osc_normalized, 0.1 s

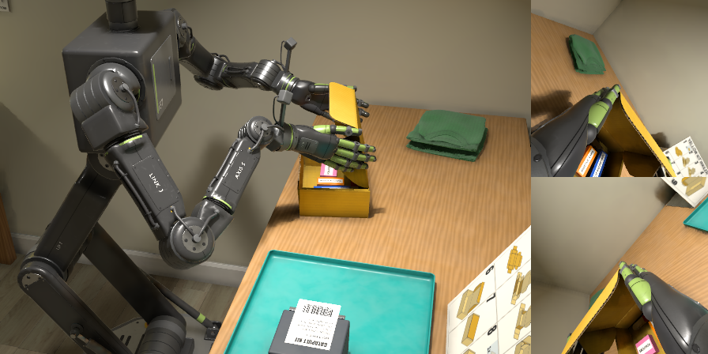R 493 48 1039, 42 90 -9, 84 -43 -33, 29, tips 56 104 74, 27 143 97, 5 153 102, -18 147 94, -40 123 84. L 486 145 1040, 55 -83 -10, -77 -54 34, 29, tips 56 -104 74, 27 -143 97, 4 -153 102, -17 -148 93, -39 -122 86. Base. Camera 528 -1366 1732, -13 85 -50, 99 14 -2

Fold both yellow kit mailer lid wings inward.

[-0.015, -0.004, -0.017, 0.005, -0.038, -0.002, 0.38, 0.007, -0.006, -0.001, 0.000, 0.000, 0.000, 0.000, 0.000, 0.000, 0.000, 0.013, -0.004, -0.001, 0.010, -0.003, -0.019, -0.001, -0.019, 0.000, -0.042, 0.001, 0.37, 0.010, 0.004, -0.002, 0.000, 0.000, 0.000, 0.000, 0.000, 0.000, -0.002, 0.009, 0.009, 0.000, 0.000, 0.000, 0.000, 0.000, 0.000]
